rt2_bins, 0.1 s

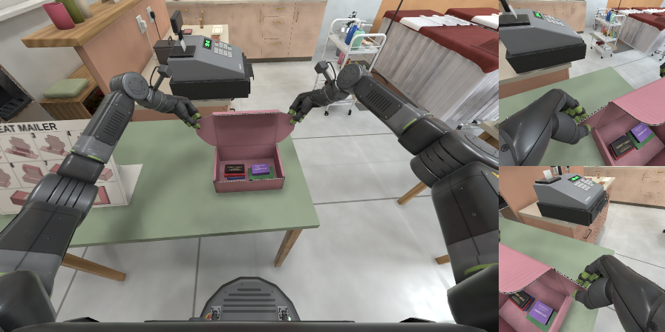R 639 -151 190, -28 53 -80, 96 22 -19, 7, tips 15 36 125, 21 57 126, 4 58 126, -13 59 122, -28 59 110. L 612 180 194, -19 -57 -80, -98 7 19, 7, tips 15 -34 125, 21 -56 126, 4 -56 126, -13 -58 122, -27 -61 109. Base. Head 0 49. Camera 83 0 606, 63 0 -77, 0 -100 0

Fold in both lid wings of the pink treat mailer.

0 128 128 128 128 128 128 255 128 129 128 128 127 128 128 126 128 128 127 128 128 127 128 128 128 128 128 128 128 253 128 127 128 128 128 128 128 129 128 128 129 128 128 129 128 128 128 128 128 128
